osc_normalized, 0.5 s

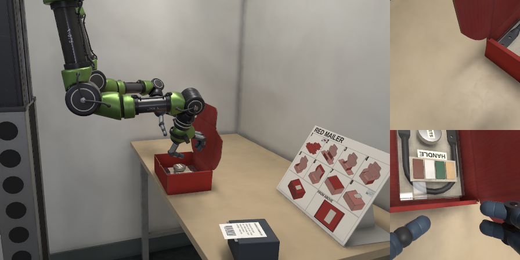R 492 -137 169, 40 42 -81, 90 -1 44, 51, tips 0 -34 131, 12 34 133, -12 33 133. L 540 266 176, 58 -36 -73, -72 -65 -24, 126, tips 0 90 136, 12 -89 137, -12 -89 137. Base. Camera 136 -1285 553, 30 92 -24, 95 -30 2

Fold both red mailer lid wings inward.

[0.053, -0.169, 0.108, 0.318, 0.075, -0.430, 0.19, 0.000, 0.000, 0.000, 0.000, 0.000, 0.000, 0.000, 0.000, 0.000, -0.026, -0.055, 0.091, -0.179, -0.031, 0.117, -1.00, 0.000, 0.000, 0.000, 0.000, 0.000, 0.000, 0.000, 0.000, 0.000, 0.000, 0.000, 0.000]
